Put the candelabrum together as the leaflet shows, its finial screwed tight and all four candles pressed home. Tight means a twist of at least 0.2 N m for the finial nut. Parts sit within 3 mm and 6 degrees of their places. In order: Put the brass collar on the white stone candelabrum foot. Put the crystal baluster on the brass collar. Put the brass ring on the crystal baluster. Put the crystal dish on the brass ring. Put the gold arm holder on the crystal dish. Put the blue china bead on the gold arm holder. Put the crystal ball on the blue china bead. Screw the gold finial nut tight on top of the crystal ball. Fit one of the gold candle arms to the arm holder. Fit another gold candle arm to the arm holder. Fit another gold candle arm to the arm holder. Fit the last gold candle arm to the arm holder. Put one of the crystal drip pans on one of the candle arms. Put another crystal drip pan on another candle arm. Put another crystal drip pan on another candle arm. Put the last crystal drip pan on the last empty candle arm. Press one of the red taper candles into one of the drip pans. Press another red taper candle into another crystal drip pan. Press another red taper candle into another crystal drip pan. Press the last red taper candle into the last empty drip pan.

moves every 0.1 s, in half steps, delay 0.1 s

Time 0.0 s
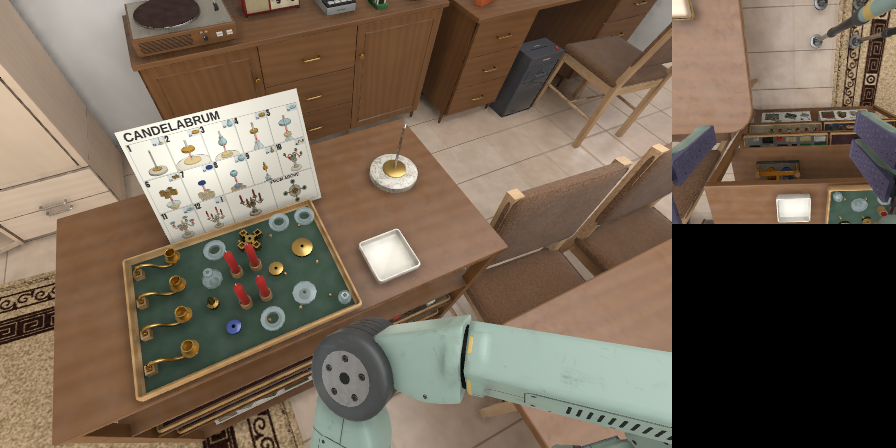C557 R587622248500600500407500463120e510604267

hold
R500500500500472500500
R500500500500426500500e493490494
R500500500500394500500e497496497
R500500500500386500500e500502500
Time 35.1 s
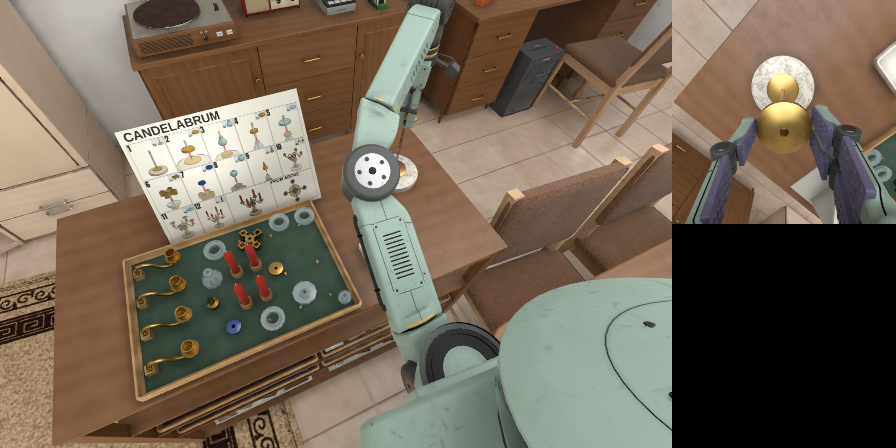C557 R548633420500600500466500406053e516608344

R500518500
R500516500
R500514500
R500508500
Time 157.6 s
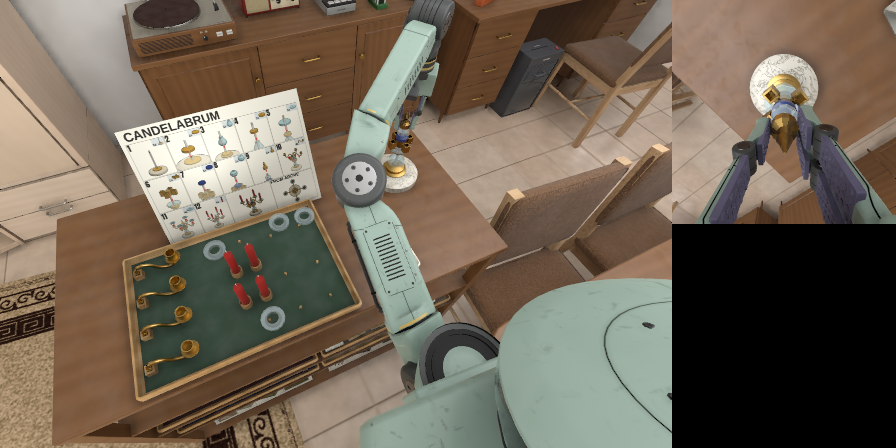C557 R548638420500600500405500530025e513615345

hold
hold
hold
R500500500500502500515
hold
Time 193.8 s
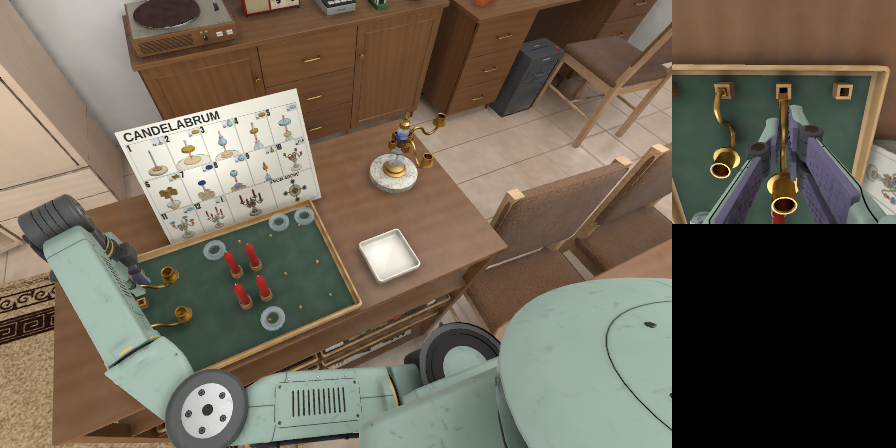C557 R397667317500600500460500591007e461624256

R500496500
R500474500
R502450500500502500500
R514438509500508500500
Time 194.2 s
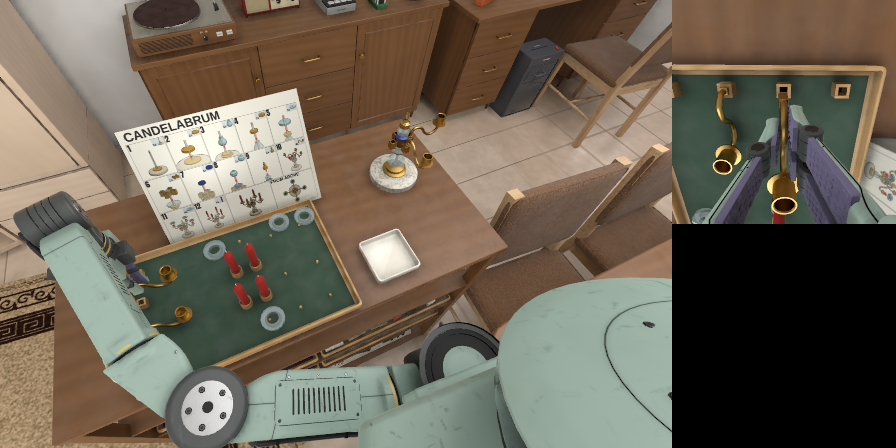C557 R397663318500600500460500592007e462622258

R530440521500516500500
R555450539500526500500
R571462549500534498500e506486499
R578470554500538498500e504494501
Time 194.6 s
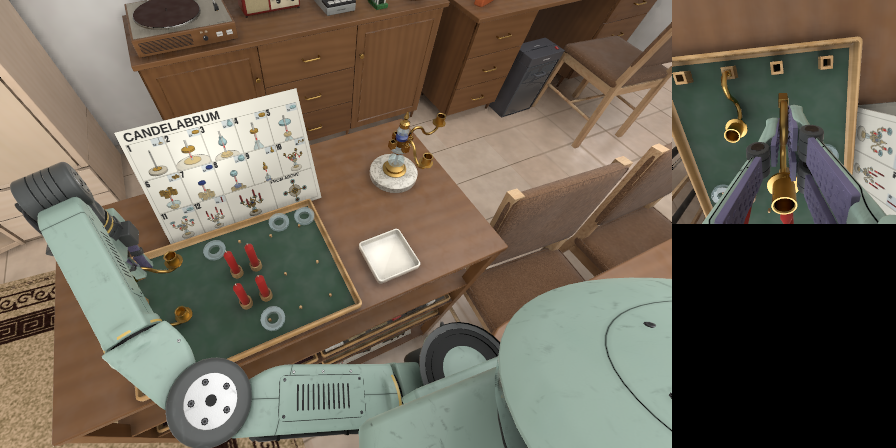C557 R407652324500600500476500597007e463617258

R577478552500540498500
R571484549500538498500
R566486545500538498500
R564488543500538498500
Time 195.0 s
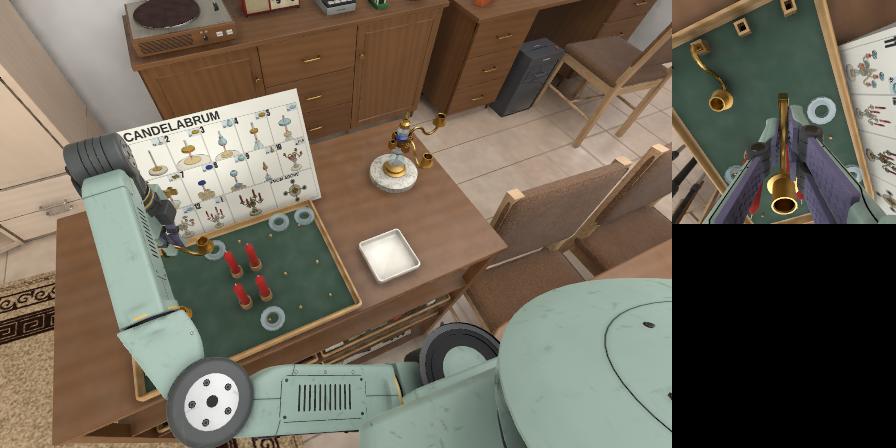C557 R421648335500600500503500600007e463616260

R562488542500540498500
R559490540500540498500
R557490539500538498500
R557490539500538498500
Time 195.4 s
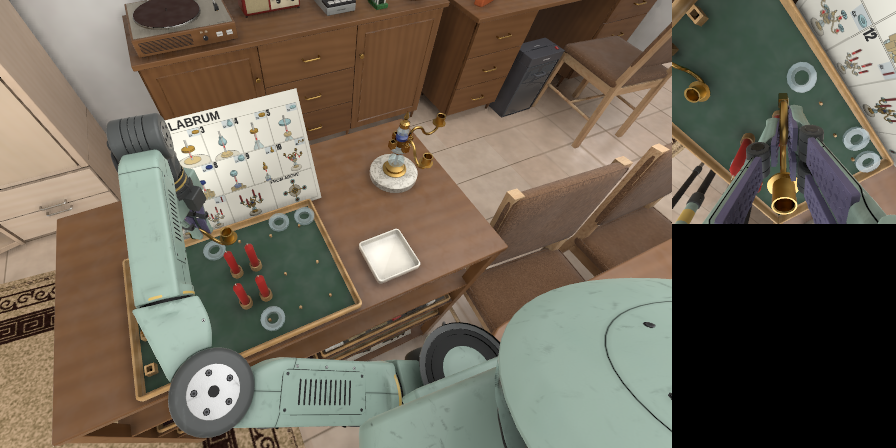C557 R434646343501600500531500595007e463615263

R555490539500538498500
R553492536500538498500
R551490536500538498500
R553490536500540498500
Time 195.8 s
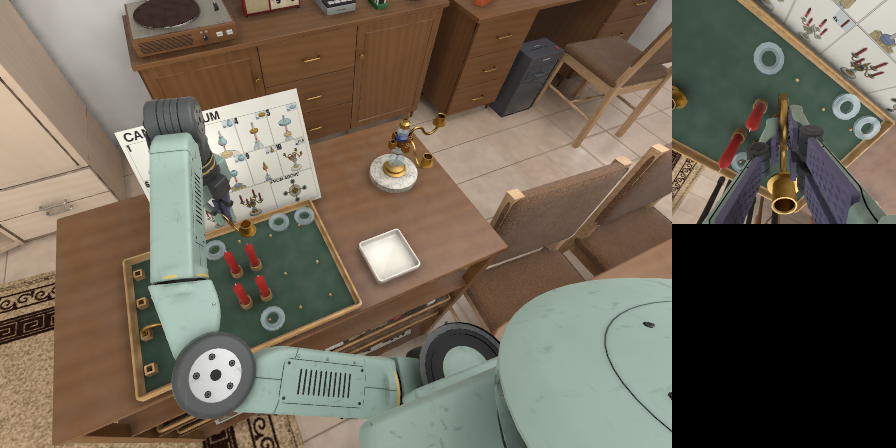C557 R445645351501600500556499583007e463615268

R553490536500540498500
R552492534500538498500
R550492534500538498500
R550492534500538500500
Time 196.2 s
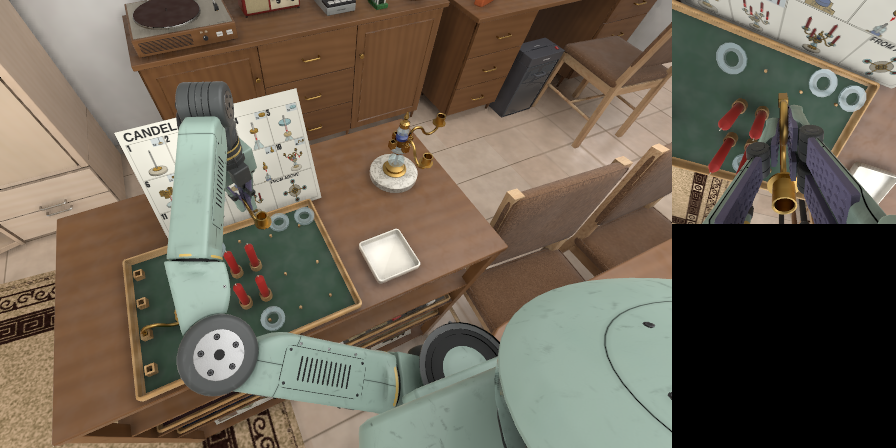C557 R456643358502600500577498564007e464614275

R550490534500538500500e509486535
R550490534498538500500e514476530
R550490534498538498500e513480532
R550492534500538498500
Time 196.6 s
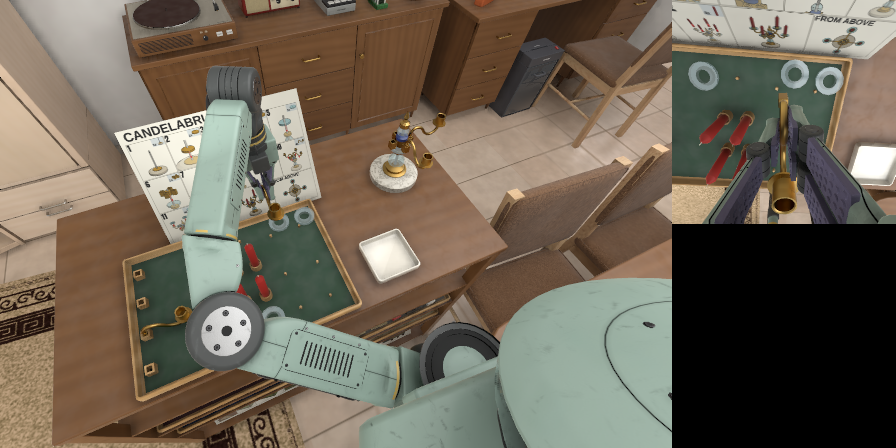C557 R466641365502600498591499541007e466611282

R548492533500538498500
R550492534500540500500
R550490534500538500500
R550490534500538500500
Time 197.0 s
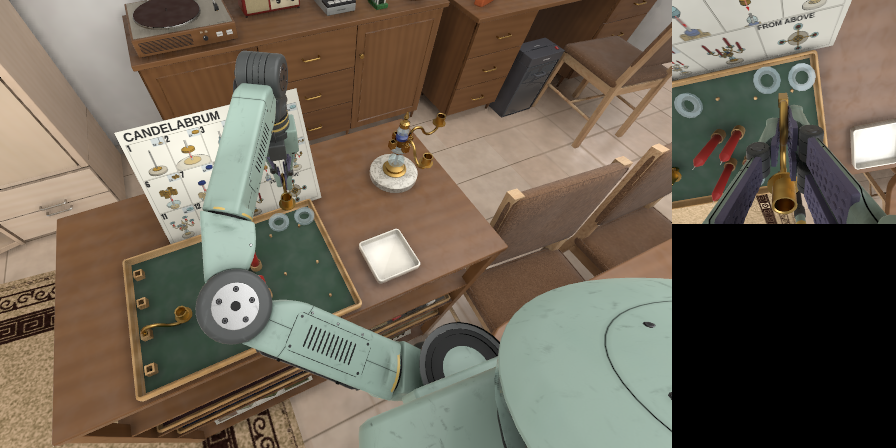C557 R476640373502600498599499514007e468611290

R549490536498538498500
R549492536498538500500
R550492534500538500500
R552490534500538500500
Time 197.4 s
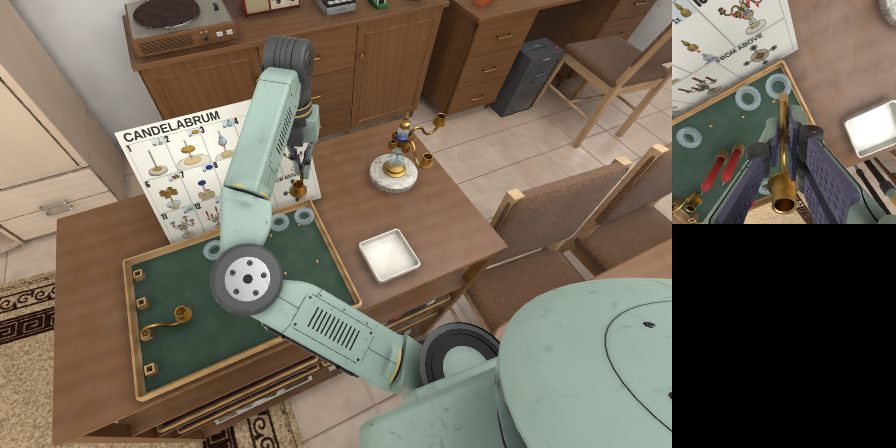C557 R486638380501600497599498486007e471610299

R551490536500538500500
R555490539500538500500
R555492537500538500500
R555490537500538500500
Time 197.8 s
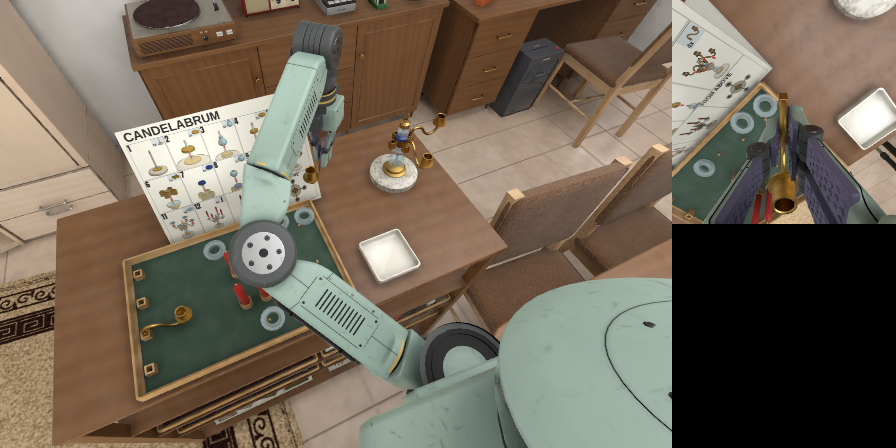C557 R498636388501600496591498459007e476610309

R557490539500538500500
R559490540498538500500
R562490542498538500500
R564490543500538500500
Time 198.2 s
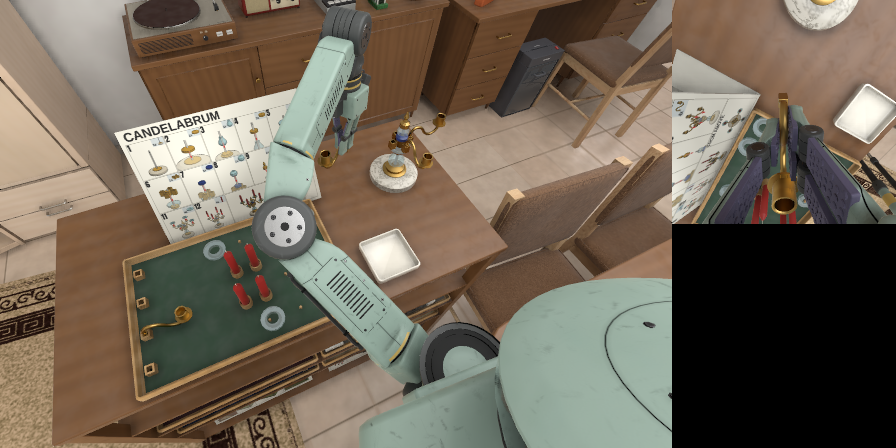C557 R510634396500600495577497436007e484609320

R568490546502538500500
R571492549500538500500
R577494552500538502500
R580500555500536502500
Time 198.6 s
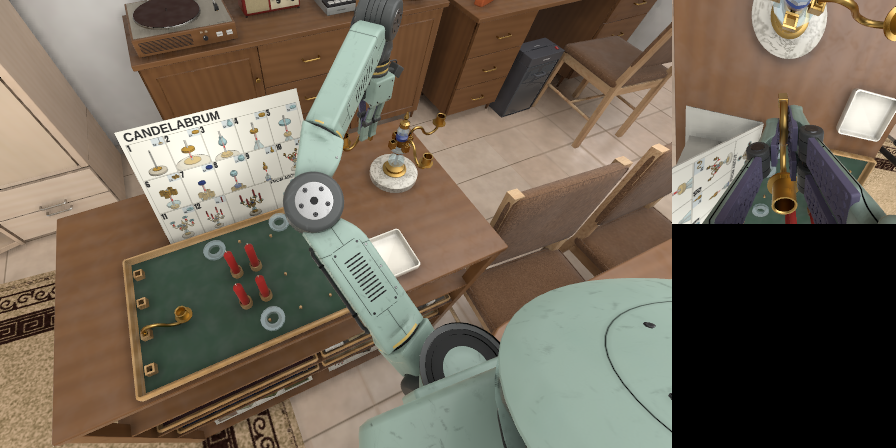C557 R524632406498600495556497417007e497608332

R577508552502532500500
R555524539502524500500
R532536523502514500500
R512536509500506500500
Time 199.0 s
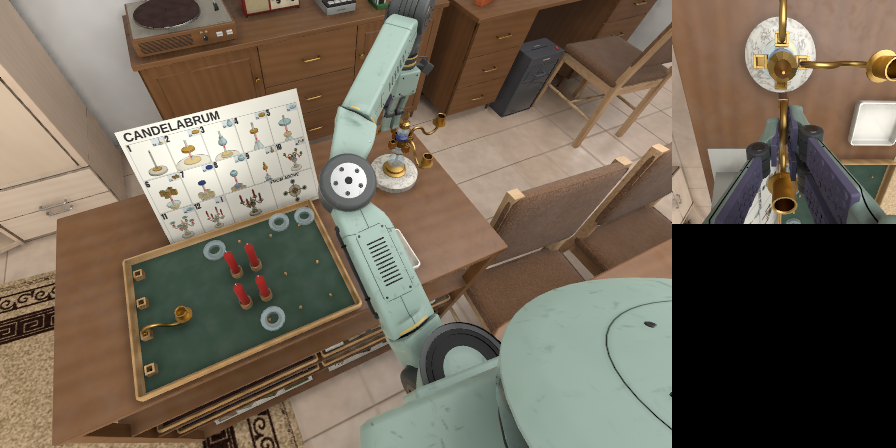C557 R536637415497600495541497409007e507610340

R503530503
R500522500
R498520500
R498518500
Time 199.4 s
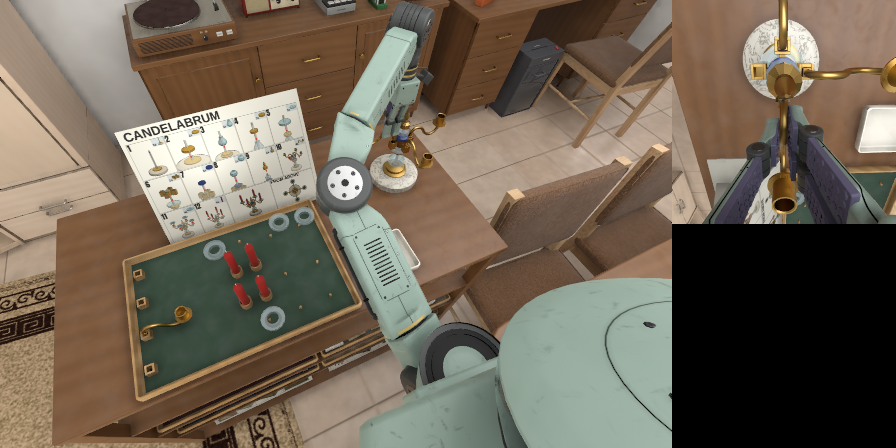C557 R537642415497600495540497408007e505613340

R500516500
R500508500
hold
hold
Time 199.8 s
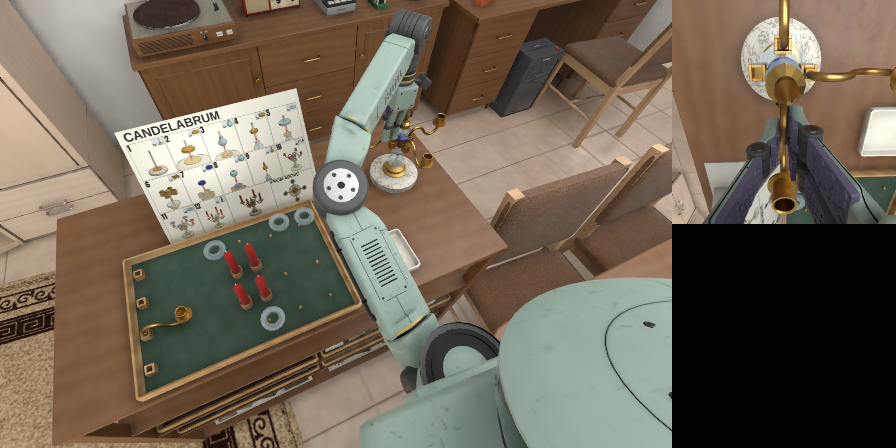C557 R537644415497600495540497408007e504614340

R500508500
R500516500
R502520500
R502514500
R500508500
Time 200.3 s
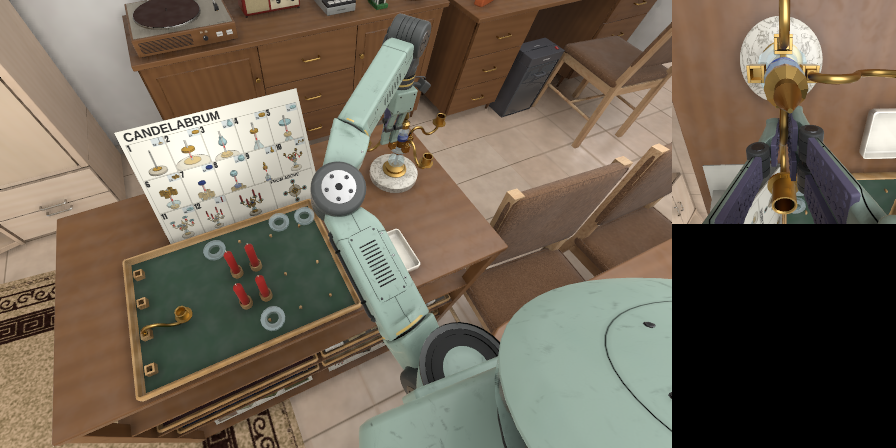C557 R537648415497600495540497408007e503616340

R500506500500500500517
hold
hold
hold
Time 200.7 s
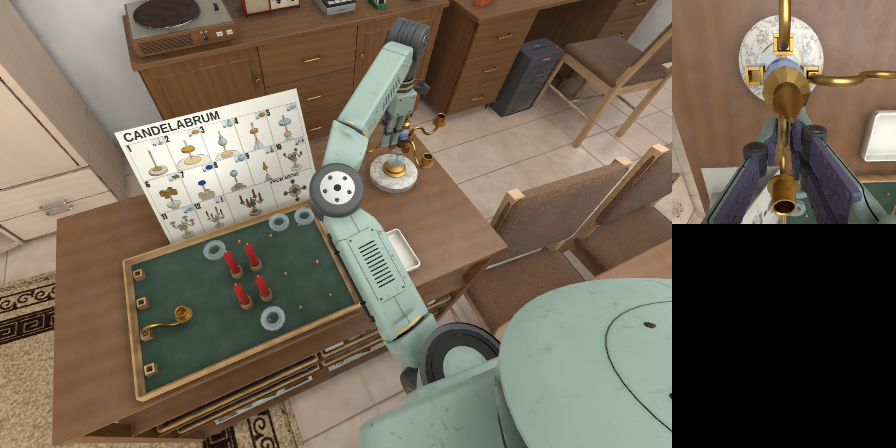C557 R537649415497600495540497408019e502616340

hold
hold
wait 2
R500474500
R498448498
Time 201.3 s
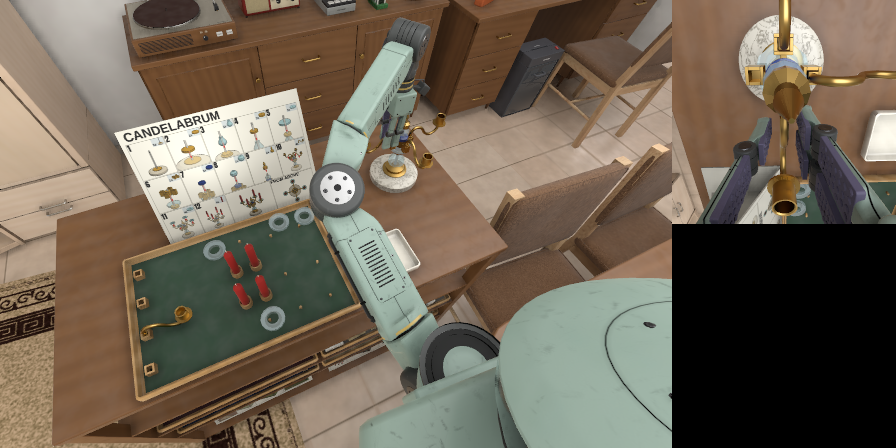C557 R537648415497600495540497408024e503615340

R493436492500496500500
R483442484500490500500
R460460467500482500500
R438478447500472500500
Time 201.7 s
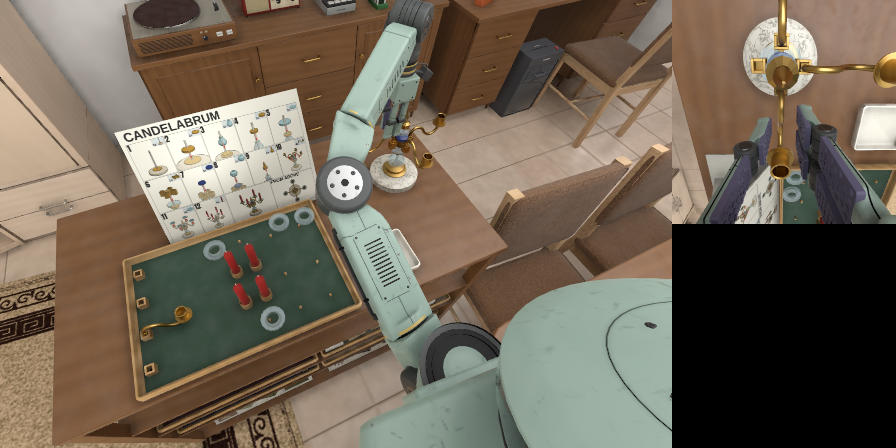C557 R535636413497600495544497410024e503609337

R426494437500466500500
R424502436500462500500
R431506440500462500500
R435510443498462500500
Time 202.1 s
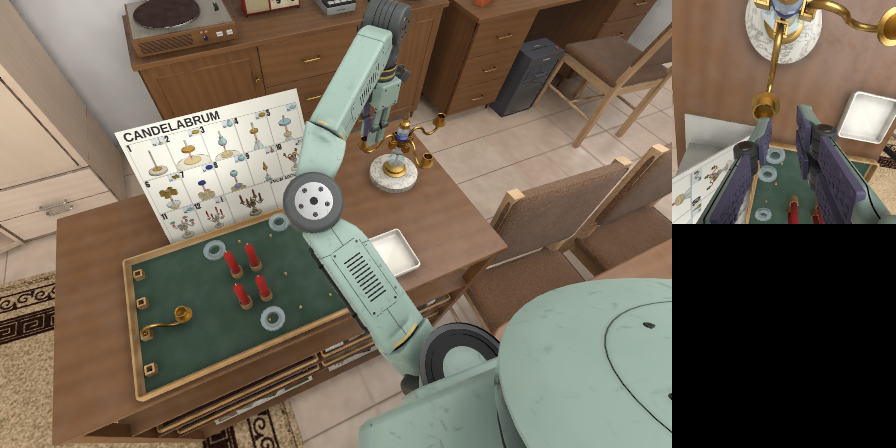C557 R520635400498600496565498424024e487609324

R438512447498462498500
R438512447498460498500
R441510450500460500500
R445510453500462500500
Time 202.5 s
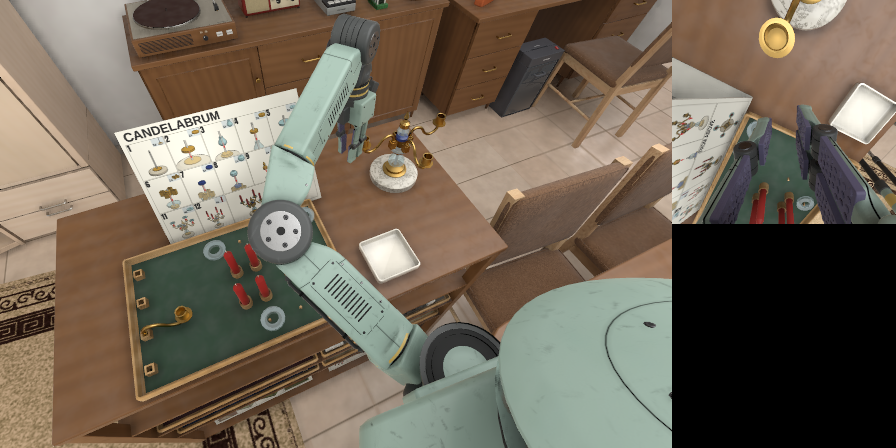C557 R507637389500600496583497444024e477610311

R447510453500460500500
R446510455500462500500
R448508456500462500500
R450510458500462500500
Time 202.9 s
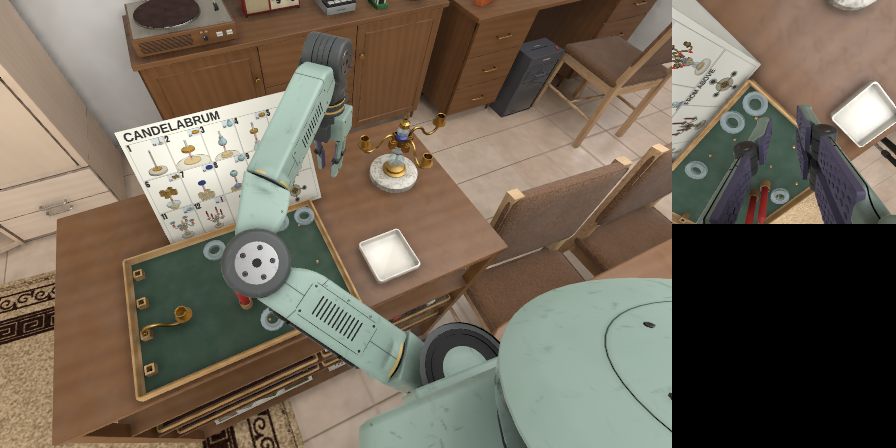C557 R496639379501600497595498469024e471610299

R452510459500462500500
R452510459498462500503
R452508459500462500503
R452508459500462500500
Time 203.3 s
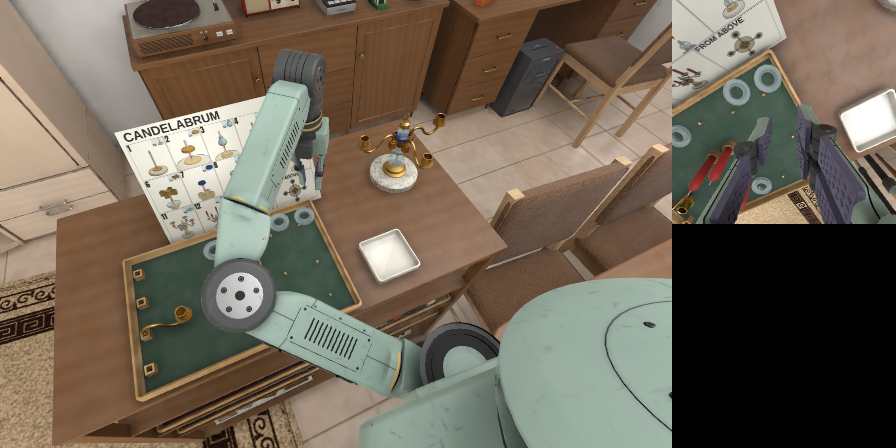C557 R486641370502600497600498497027e467611287

R454508459500462500496
R454508459500460500500
R453508461500462502500
R451508461500462502500e499492451
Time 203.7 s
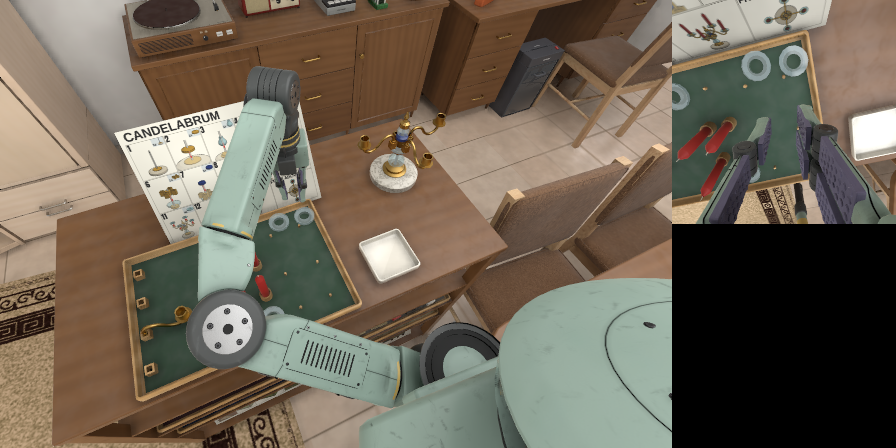C557 R476643362503600499597498525023e465611276

R453508461500462500500
R454508459500462500500
R454508459500462500500
R453508461500462500503
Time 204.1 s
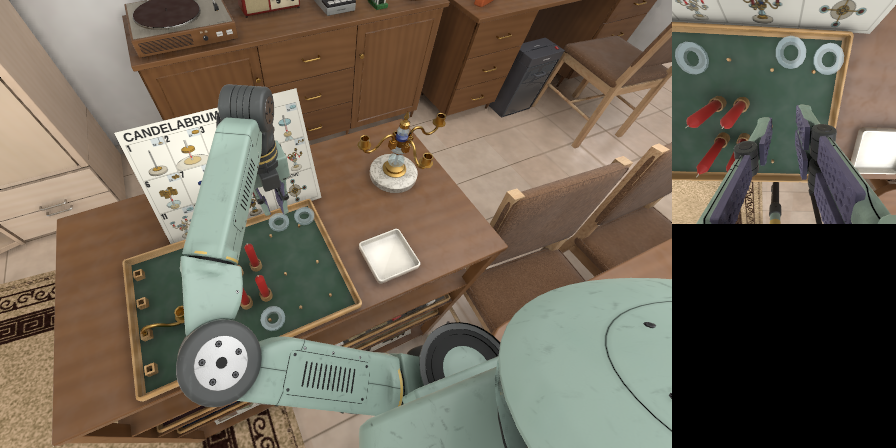C557 R467645353502600499587498550023e465610266

R453508461500462500500
R453510461500462502500
R454508459500462502500
R454508459500462502503
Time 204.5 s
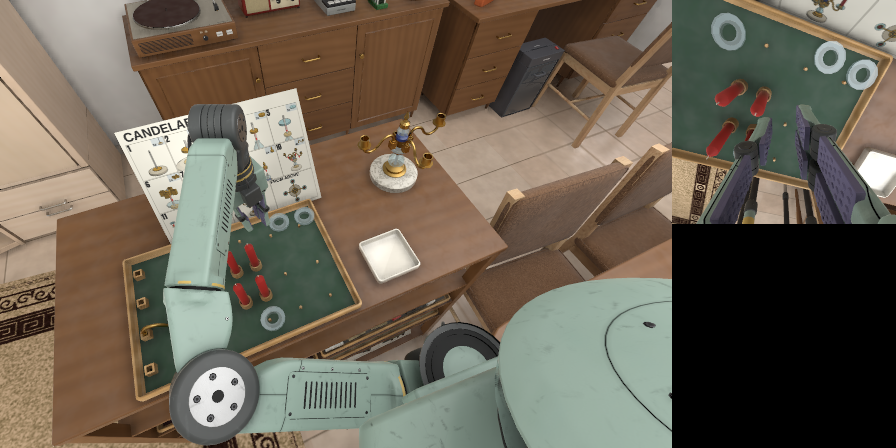C557 R457646345502600500570498572023e466610258

R450508458500460500497e501508466
R450510458500462500500e499514469
R448510456500462500500e501512469
R450510456500462502500
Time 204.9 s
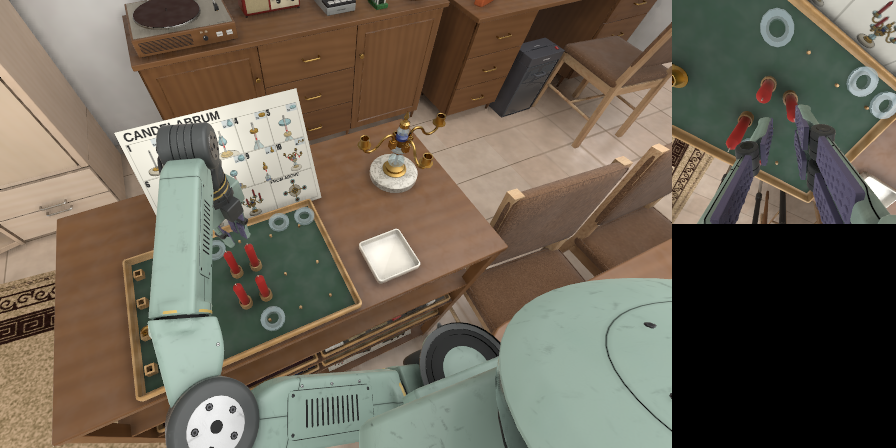C557 R447648336502600501547498588022e466612251

R448510456500462502500
R446510455498462502500
R443510453498460500500
R445510451500462500500
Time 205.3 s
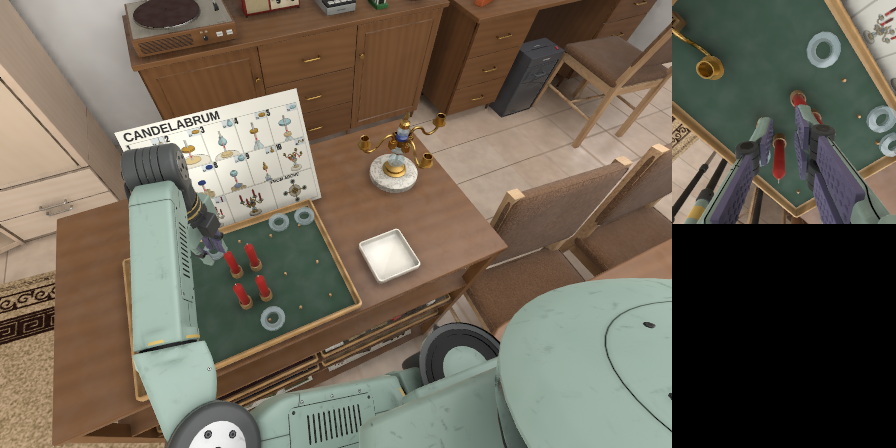C557 R436650327501600500521499598022e468612245

R444512449500462502500
R440512448500462502500
R434514445500462502500
R431516442500462502500
